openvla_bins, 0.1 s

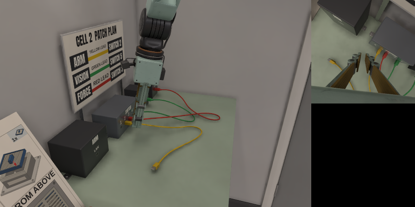R -67 60 874, -19 89 41, -10 -44 89, 18. Base. Camera 525, 0 -90 -43

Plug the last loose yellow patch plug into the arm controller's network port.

131 132 120 126 114 122 27 128 128 128
